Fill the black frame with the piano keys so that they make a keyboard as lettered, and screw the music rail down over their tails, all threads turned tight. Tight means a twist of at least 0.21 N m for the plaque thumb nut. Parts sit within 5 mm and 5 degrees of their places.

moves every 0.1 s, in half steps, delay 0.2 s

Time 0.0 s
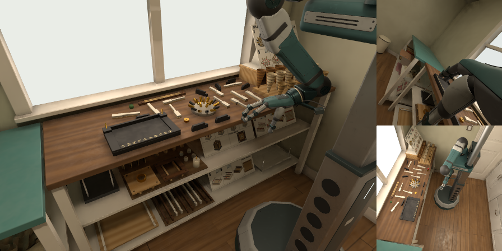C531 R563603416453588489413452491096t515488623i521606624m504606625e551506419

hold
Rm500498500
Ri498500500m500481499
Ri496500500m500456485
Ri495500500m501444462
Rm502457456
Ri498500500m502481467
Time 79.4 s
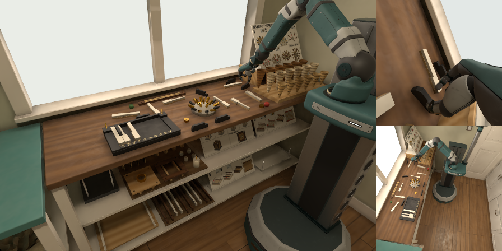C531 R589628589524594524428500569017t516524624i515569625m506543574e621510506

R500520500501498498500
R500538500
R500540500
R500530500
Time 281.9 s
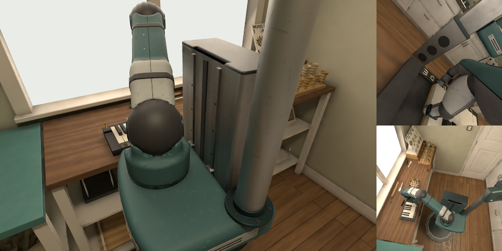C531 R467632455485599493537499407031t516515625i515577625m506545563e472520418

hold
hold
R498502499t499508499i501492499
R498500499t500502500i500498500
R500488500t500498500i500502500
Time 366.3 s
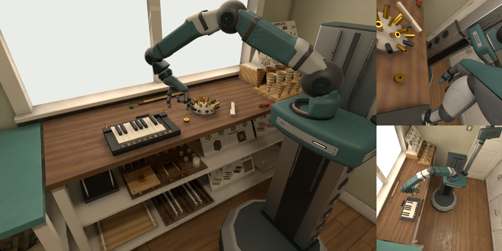C531 R484614467494598481598503481046t515505624i515588625m506544574e530521444

B531500500
B522500500
B513500500
B507500496
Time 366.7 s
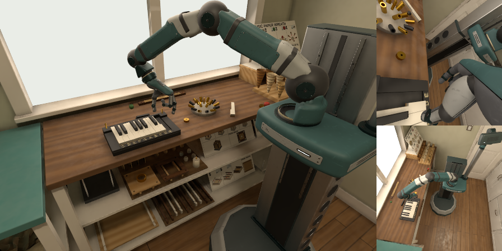C531 R472614459494598481598503481046t515505624i515588625m506544574e518521436

B512500484
B525499467
R497502501 B534499456
B533499458
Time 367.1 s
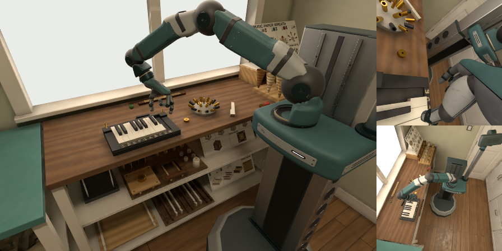C531 R469613463492598482597503476046t515505624i515588625m506544574e514521437

B524499469
hold
R501498498
hold
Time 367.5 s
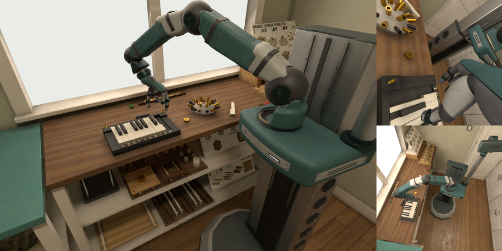C531 R465614470491598482594503467046t515505624i515588625m506544574e508521440

hold
hold
hold
hold
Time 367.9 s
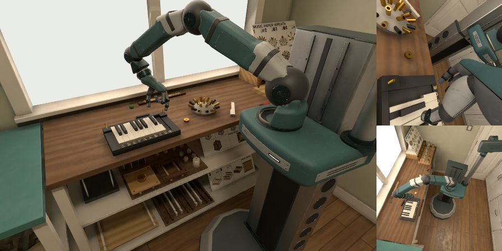C531 R465614469491598482595503468046t515505624i515588625m506544574e508521439

hold
R522486509496490514500
R549474519492480528500
R575478528492472540500
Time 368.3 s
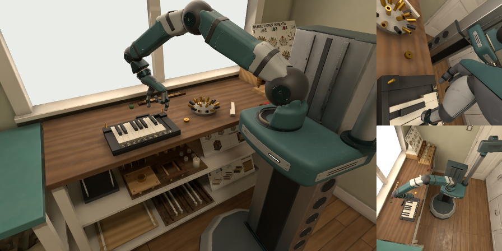C531 R466613470488597481595506471046t515505624i515588625m506544574e510518439

R587494531495464546500
R592500534501458548500
R593500532506454546500
R593500532512452541500
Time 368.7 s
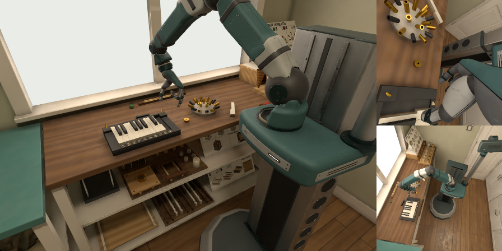C531 R484610477463588471593537495046t515505624i515588625m506544574e528499439

R591502531519450538500
R590502533525450532500
R590500533529448525500
R590498533533448519500
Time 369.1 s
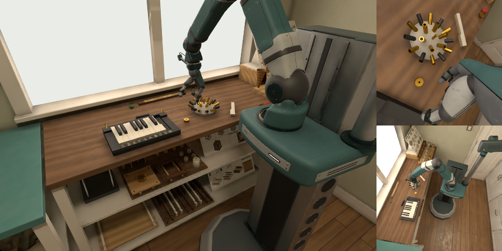C531 R505610485451580465573559534046t515505624i515588625m506544574e545489436

R590498533537448512500
R592498534539448506500
R592498534540450497500
R589498535541450491500
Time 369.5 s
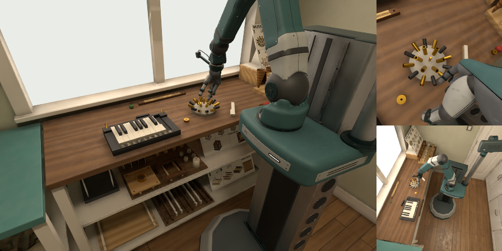C531 R525610492456584469546551573046t515505624i515588625m506544574e557484432

R587500534541452483500
R587506531540454478500
R581518529538458474500
R565550524532466475500
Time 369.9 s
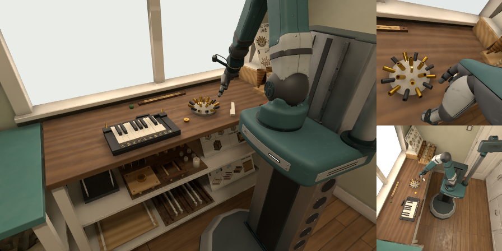C531 R544610499476596484518521596046t515505624i515588625m506544574e564482430

R546578517522476481500
R527584510512488489500
R514570504506496494500
R506540502
